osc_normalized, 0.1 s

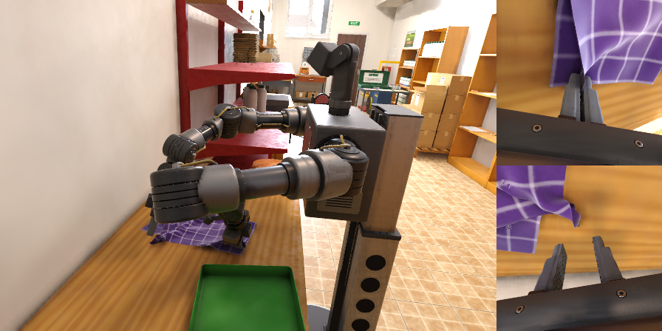R 615 136 858, 34 14 -93, -31 95 3, 34. L 324 120 825, -7 -41 -91, -21 -89 41, 2. Base. Camera 224 930 1414, 10 -93 -36, -99 -12 4

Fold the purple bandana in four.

[0.000, 0.001, -0.026, 0.000, 0.000, 0.000, 0.38, 0.000, 0.000, 0.000, 0.000, 0.000, 0.000, 0.95, 0.000, 0.000, 0.000]
